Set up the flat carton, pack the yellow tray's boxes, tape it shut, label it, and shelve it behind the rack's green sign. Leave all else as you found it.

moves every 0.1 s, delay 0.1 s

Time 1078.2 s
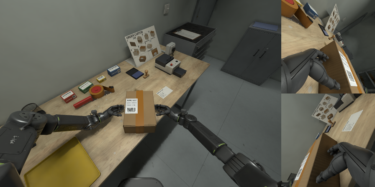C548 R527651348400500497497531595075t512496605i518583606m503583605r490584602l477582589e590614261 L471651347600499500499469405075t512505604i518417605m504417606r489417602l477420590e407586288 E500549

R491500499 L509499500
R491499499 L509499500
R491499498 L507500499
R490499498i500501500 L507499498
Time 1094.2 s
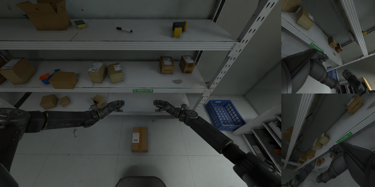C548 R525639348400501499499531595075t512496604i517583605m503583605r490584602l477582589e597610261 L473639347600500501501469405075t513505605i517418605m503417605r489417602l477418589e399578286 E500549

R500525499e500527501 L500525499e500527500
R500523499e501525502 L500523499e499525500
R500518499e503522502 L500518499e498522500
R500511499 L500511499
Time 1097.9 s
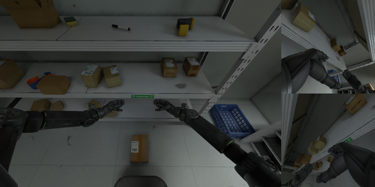C548 R525638348400501499499531595075t512496604i517583605m503583605r490584602l477582589e598609262 L473638347600500501501469405075t513505605i517418605m503417605r489417602l477418589e398577287 E500549

B511499500
B511500500
B511500500
B511500500
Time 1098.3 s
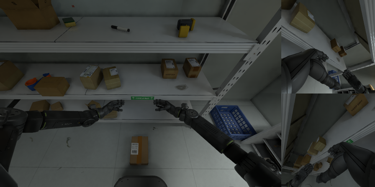C548 R525638348400501499499531595075t512496604i517583605m503583605r490584602l477582589e598609262 L473638347600500501501469405075t513505605i517418605m503417605r489417602l477418589e398577286 E500549

B510499500
B509499500
B509499500
B508500500
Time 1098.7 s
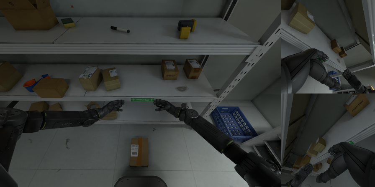C548 R525638348400501499499531595075t512496604i517583605m503583605r490584602l477582589e598609261 L473638347600500501501469405075t513505605i517418605m503417605r489417602l477418589e398577286 E500549

B507500500
B506500500
B506500500
B505500500
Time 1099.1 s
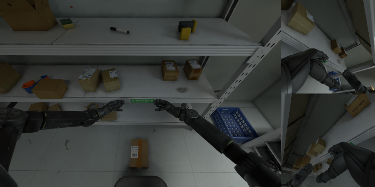C548 R525638348400501499499531595075t512496604i517583605m503583605r490584602l477582589e598609261 L473638347600500501501469405075t513505605i517418605m503417605r489417602l477418589e398577286 E500549

B503500500
B502500500
hold
hold
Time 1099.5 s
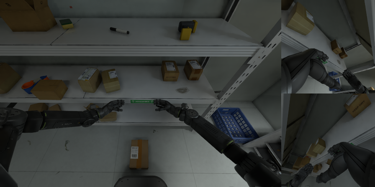C548 R525638348400501499499531595075t512496604i517583605m503583605r490584602l477582589e598609261 L473638347600500501501469405075t513505605i517418605m503417605r489417602l477418589e398577286 E500549

B501500500
B502499500
B503499500
B504500500
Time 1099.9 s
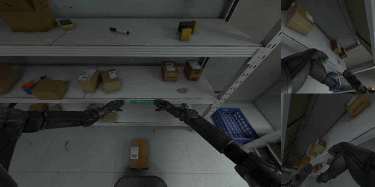C548 R525638348400501499499531595075t512496604i517583605m503583605r490584602l477582589e598609261 L473638347600500501501469405075t513505605i517418605m503417605r489417602l477418589e398577286 E500549

B504500500
B505500500
B505500500
B505500500
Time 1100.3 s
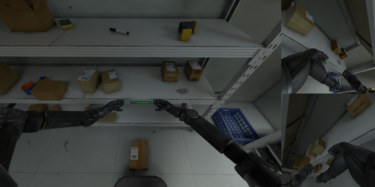C548 R525638348400501499499531595075t512496604i517583605m503583605r490584602l477582589e598609261 L473638347600500501501469405075t513505605i517418605m503417605r489417602l477418589e398577286 E500549

B505500500
B505500500
B504500500
hold
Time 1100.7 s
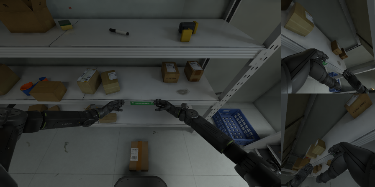C548 R525638348400501499499531595075t512496604i517583605m503583605r490584602l477582589e598609261 L473638347600500501501469405075t513505605i517418605m503417605r489417602l477418589e398577286 E500549

B502499500
hold
hold
hold
